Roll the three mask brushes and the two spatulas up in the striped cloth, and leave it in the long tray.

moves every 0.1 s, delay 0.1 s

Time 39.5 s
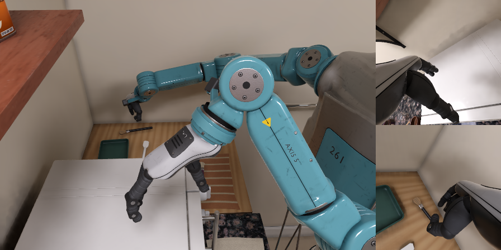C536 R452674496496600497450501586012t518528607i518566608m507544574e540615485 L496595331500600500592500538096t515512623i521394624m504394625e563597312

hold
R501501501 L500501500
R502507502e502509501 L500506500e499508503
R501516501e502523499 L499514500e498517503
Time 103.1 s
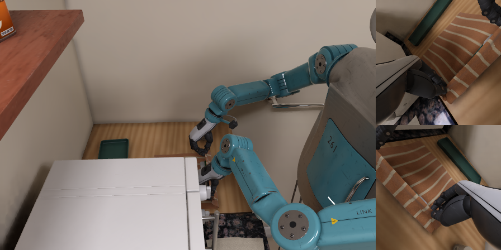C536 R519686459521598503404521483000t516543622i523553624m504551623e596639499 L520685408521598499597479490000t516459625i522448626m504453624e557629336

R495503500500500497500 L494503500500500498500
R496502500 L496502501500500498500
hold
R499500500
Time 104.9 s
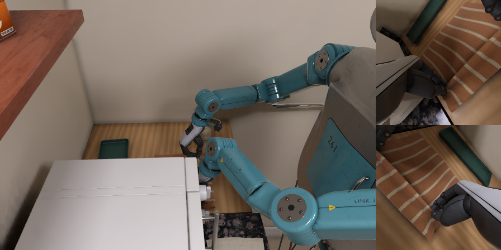C536 R513691458532595501407532483000t516544622i523553624m504551623e585642493 L513690408524597494597476494000t516459625i522448626m504453624e558627345

R497504501500501498500 L498505499
R498503501
R499502500500500499500 L499502500
R500502500
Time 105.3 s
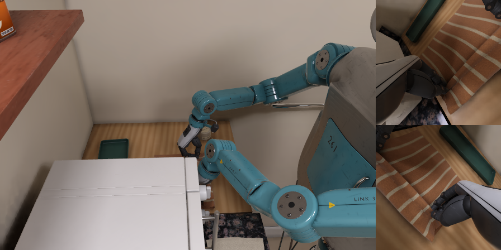C536 R512692458535594500408534484000t516544622i523553624m504551623e583642492 L512692408523597493597476495000t516459625i522448626m504453624e559627346

hold
hold
hold
R499500500t502516493i497488495m500497498 L498500500t502475489i497519492m501504498
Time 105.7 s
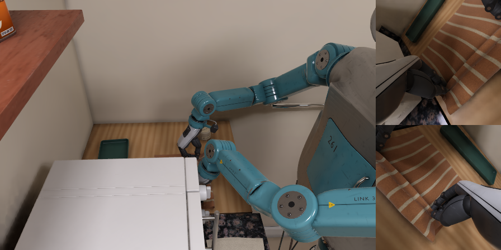C536 R512693458535594500408535483000t516544622i523553624m504551623e583642491 L512692408523597493597476495000t516459625i522448626m504453624e559627346

R497499500t500505498i498496498m500503500 L496500500t501489495i498507497m501496500
R496499500t500492502i498506501m500510502 L496499500t500505499i499493499m500487501
R496498500t500487502i499509501m500511502 L497499499t500510499i499487500m500485501
R497498500t500485503i499509501m500510502 L498499499t500512500i500486500m500486501
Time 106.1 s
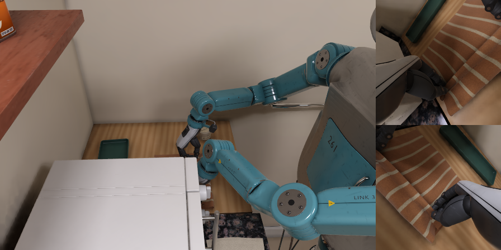C536 R511693458535594501408535484001t515541623i521557625m504557624e582642491 L511692408523597493597476495000t515460624i521446625m504445624e559627347

Rt500491501i500505500m500504500 Lt500508501i500492500m500494501
R499498500t500497500m500501500 L499498501i500499500
R499496500 L499496501m500501500
R498493500t500501500 L499493500t500499500
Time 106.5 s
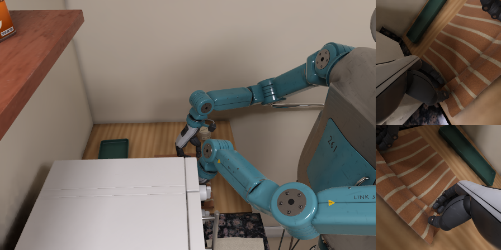C536 R510692458535594501408535483019t515530624i521563625m504563625e582642491 L510692408523597493597476495019t515470625i521436626m504436625e559626347

R498492500 L499490500
R499489500 L499488500
R501487500 L500487500
R501486500 L500486501e494491498
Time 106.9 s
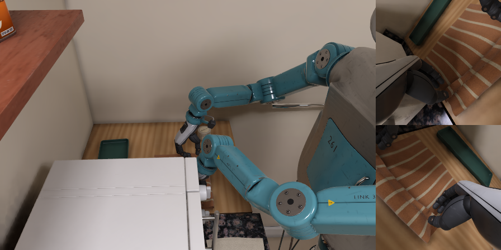C536 R509688458535594501408535483018t515530624i521563625m504563625e581641491 L510687408523597493597476495018t515470625i521437626m504437625e558625346

R500486500 L500486501e494489499
R499488501 L499488500e494490498
R500491501 L500492499e495493498
Le497496499
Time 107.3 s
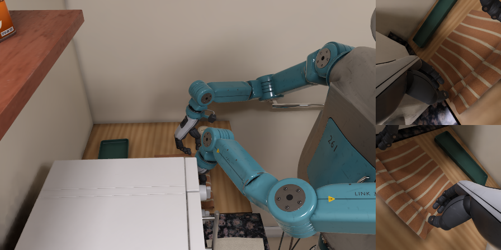C536 R509682459535594501408535484018t515530624i521563625m504563625e580639492 L510682408523597493597477495018t515469625i521437626m504437625e556621345

R500498500
hold
hold
Rt504502500i500504501m500501500
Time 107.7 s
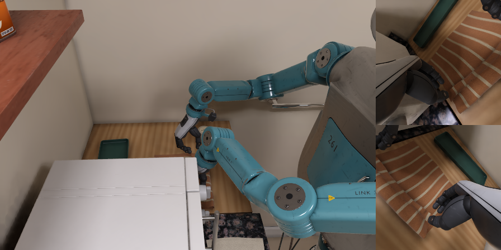C536 R510681459535594501408535483018t515530624i521563625m504563625e580639493 L510681408523597493597476495018t515469625i521437626m504437625e555620344

Rt527513497i502523502m500512504
Rt545531485i504551493m499545504
Rt545547469i505563480m500573489
Rt521555458i503549477m500567479
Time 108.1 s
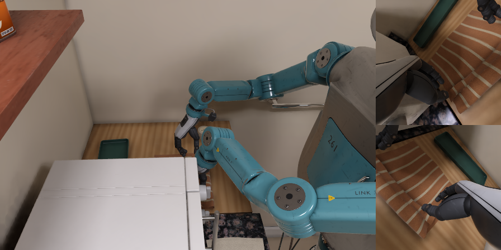C536 R510681459535594501408535483032t552549618i524600624m504592631e580639493 L510681408523597493597476495018t515469625i521437626m504437625e555620344

Rt498546462i502529479m501540479
Rt487528477i501514488m501515488
Rt494510491i501508492m500508492
Rt494504499m500507492
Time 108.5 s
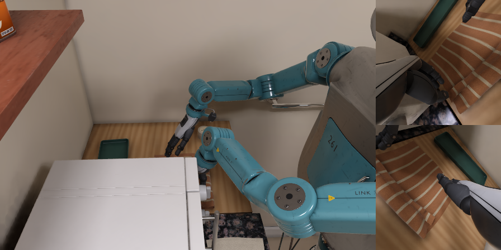C536 R509681459535594501408535483027t560602575i527641600m504647609e580639493 L510681408523597493597476495018t515469625i521437626m504437625e555620344

hold
R501500499500500501500i500501499 L502499500
R503500498500501503500 L506497499501502502500
R507500496500501506500 L511494498502504504500
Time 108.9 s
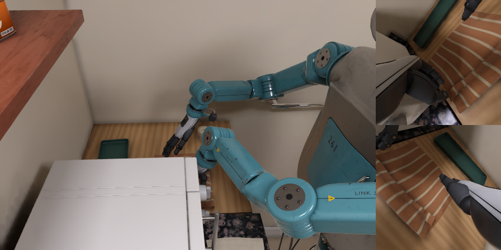C536 R510681458534594500407534484030t556604575i527643597m504653602e580639493 L510681408523597493597477495018t515469625i521437626m504437625e555620344

R511501494500501508500 L516491496502505505500
R514501492500502510500 L521489494503507507500
R517501491500502513500 L525488492504509508500
R519502489500502515500 L526489489504510509500
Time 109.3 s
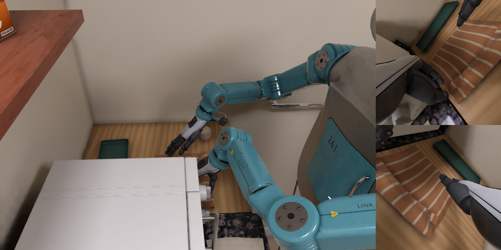C536 R514682456521598500403521486030t556604575i527644597m504653602e587640495 L517677406513599496598486485018t515469625i521437626m504437625e554622335

R519503488499502515500 L524493487504511508500
R518505488499502515500 L522497486503512507500
R518508487499503515500 L519498485503513507500e501501467
R519511485499503514500 L518498483504514507500e502499465
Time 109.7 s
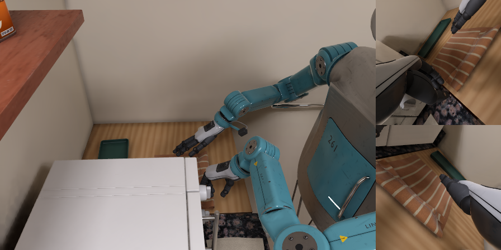C536 R521683451499600499401499489030t556604575i527644597m504653602e603642497 L527674401500600501595500469018t515469625i521437626m504437625e554625321

R519514482500502514500 L518499482504514507500
R519516481500502514500 L518500481504514507500
R518518480499502514500 L519501480504514507500
R516518481499502512500 L519501481504513506500
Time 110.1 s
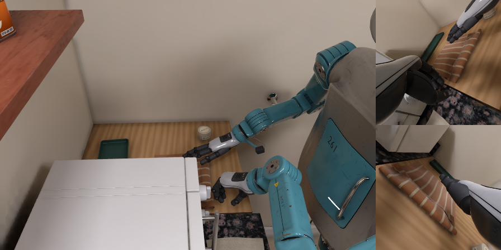C536 R528689443478598498403478493030t556604575i527644597m504653602e620648489 L534674393490599508586513450018t515469625i521437626m504437625e556625306

R513516483500502511500 L517502484503511505500
R511513486500502509500 L514503487503510505500
R510511488500502508500 L512501489502508504500e509497479
R508509490500501506500 L509500490502506503500e507495484
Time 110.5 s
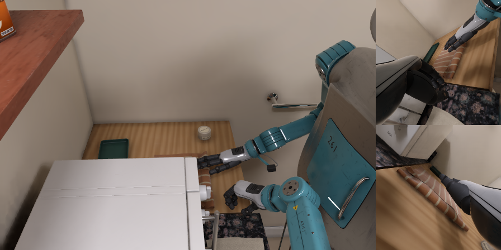C536 R533695436464593498407463496030t556604575i527644597m504653602e636652475 L541675386483598515575522438018t515469625i521437626m504437625e561626292

R506506492500500504500 L506500492501505502500
R503504495499500503500 L504501495501503501500
R501502498
R500500500500500500500 L500501500500500500500
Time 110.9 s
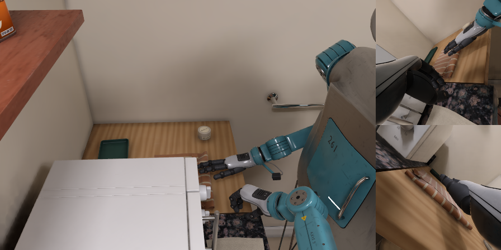C536 R535698433458591498409458497030t556604575i527644597m504653602e642653466 L543674384482597518571525434018t515469625i521437626m504437625e564624287

R500500500
L500500500
R500501500
R501502501499500500500
R502505501
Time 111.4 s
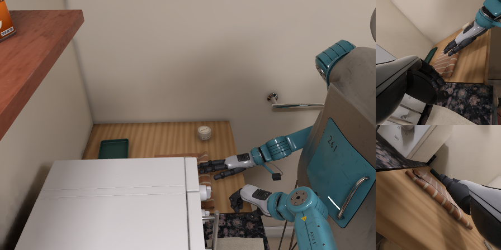C536 R535698433458591498409458497030t556604575i527644597m504653602e642653466 L543674384482597517571525434018t515469625i521437626m504437625e564624287

R504508501498499501500
R505509500498499501500
R504510500498499501500
R503508499
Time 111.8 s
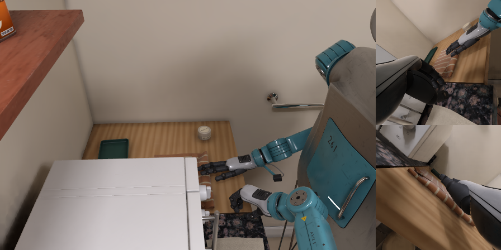C536 R536701433457590496410457497030t556604575i527644597m504653602e644652465 L543674384482597517571525434018t515469625i521437626m504437625e564624287

R503506500499500500500
R502503500499500500500
R501502500
hold
